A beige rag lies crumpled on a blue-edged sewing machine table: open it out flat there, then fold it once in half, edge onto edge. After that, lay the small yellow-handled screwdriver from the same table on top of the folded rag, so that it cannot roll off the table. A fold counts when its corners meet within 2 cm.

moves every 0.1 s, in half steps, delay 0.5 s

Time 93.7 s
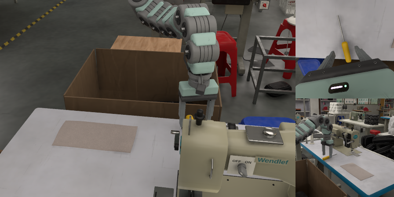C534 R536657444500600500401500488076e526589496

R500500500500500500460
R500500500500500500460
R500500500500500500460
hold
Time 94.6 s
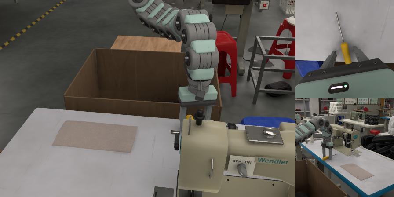C534 R536661444499600500401500487066e526591497

hold
hold
hold
hold
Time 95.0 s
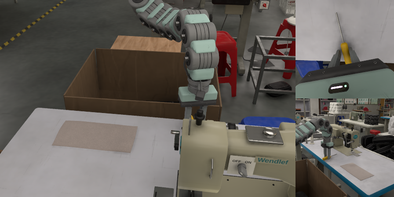C534 R536661444499600500401499487028e526591497

hold
R501486496
R498468492
R485450484500496500500
R471444479500488500500e460454472
R449456476500478500500
R432474475502470499500
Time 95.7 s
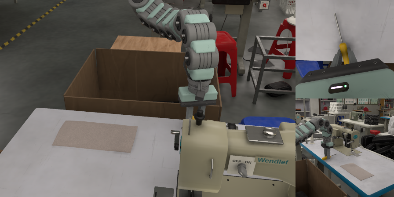C534 R536661444499600500401500487023e526591497

R424488477502464499500
R421490474500462500500
R420492478499464498500
R419492480499464498500
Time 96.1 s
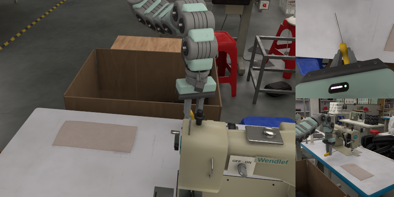C534 R532651440499600499402499481023e522585494

R418494485500462500500e415466488
R417496489500462500500e411460495
R414494499498464501500e420470505
R415496502498464499500e430486511
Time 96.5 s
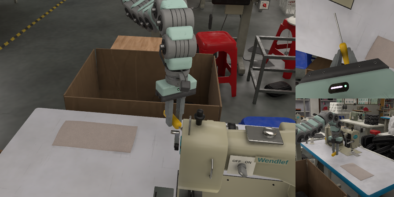C534 R516648435499600500410500457023e508580488

R415498509500464500500e432484510
R411498510500464500500e431484512
R411496510500462500500
R415500509500462500500
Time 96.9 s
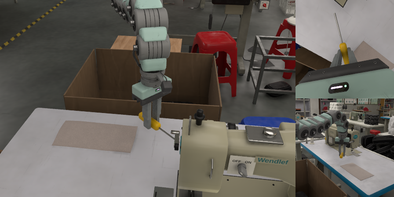C534 R500647432499600501423500436023e491573485

R415500509500464500500
R413498509500464500500
R414498511500464500500
R421506509500466500500
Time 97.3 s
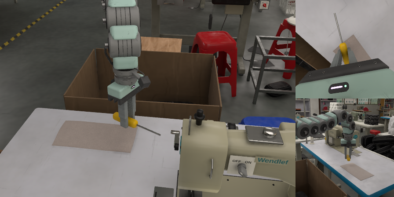C534 R482647433499600499443499418023e476570488

R443530507500476500500
R468552503499486502500
R488554502499494502500
R498542499
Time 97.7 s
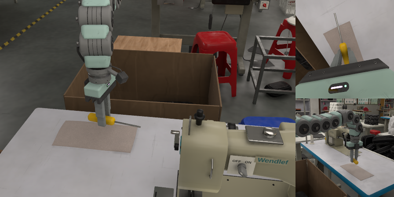C534 R461646435500600500471500404023e463567490

R499532498
R500524500
R500512500
R499502498
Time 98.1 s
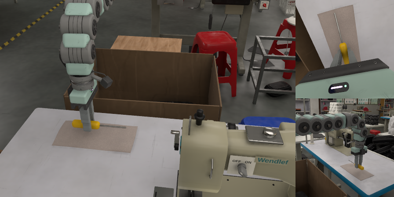C534 R450654436500600500486500401023e454567490

hold
hold
hold
R500502500500500500523
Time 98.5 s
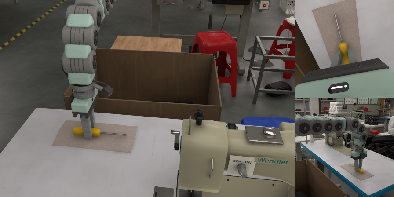C534 R450660436500600500486500401023e455571489

hold
R500500500
hold
hold
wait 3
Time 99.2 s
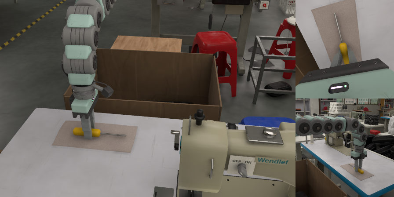C534 R450661436499600500486499401024e455571489

R500486500
R499468498500500500540
R499444496500500500540
R498424494500500500540
R498410488502500499540
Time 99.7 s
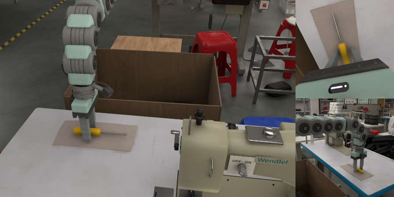C534 R450661436499600499486499401046e455571489

R496402478501500498540
R498406471501500498540
R497418476502500499540
R500438479502498499536
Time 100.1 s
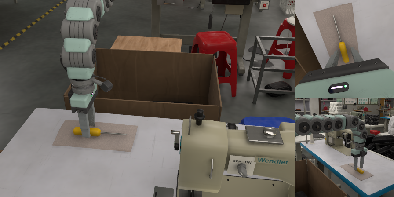C534 R450654435499600499486499401046e454567490

R500458487
R501480496502500499500
Re498466499
hold
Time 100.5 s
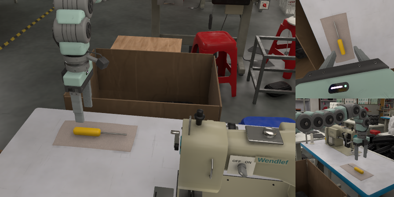C534 R449634432500600499486499401074e454558487

hold
hold
hold
hold
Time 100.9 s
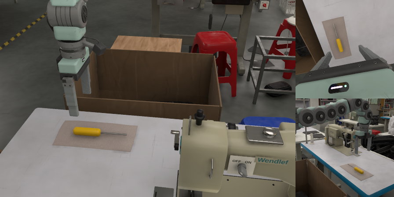C534 R449624428500600499487499401109e455550483

hold
hold
hold
hold
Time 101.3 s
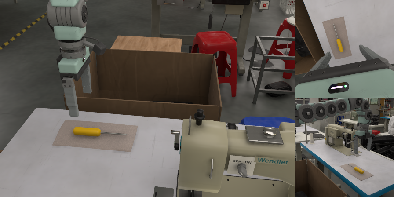C534 R449624429500600499487500401110e454547483

hold
hold
hold
hold
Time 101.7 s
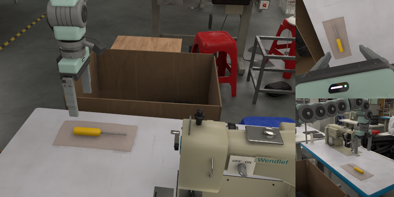C534 R449624429500600499486499401110e454547483

hold
hold
hold
hold
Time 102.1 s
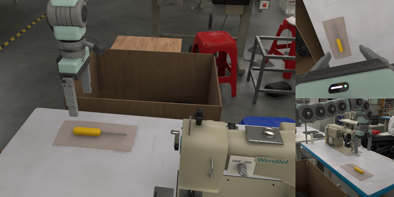C534 R449624429500600499486499401110e454547483

done
